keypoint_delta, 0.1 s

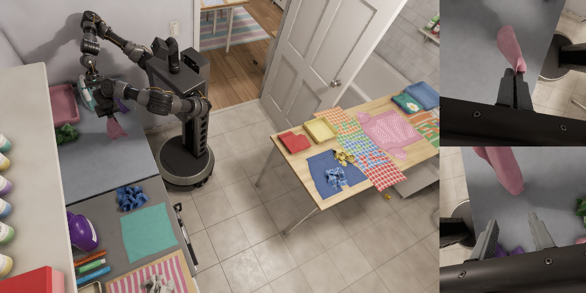R -612 1138 1083, 20 87 -45, -90 -2 -44, 44. L -494 1078 890, -16 95 28, 87 0 50, 2. Base. Camera 2238, 8 83 56, 100 -9 0

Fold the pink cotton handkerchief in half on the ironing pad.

R480531534521476475522478472 L494481511511504491503504486
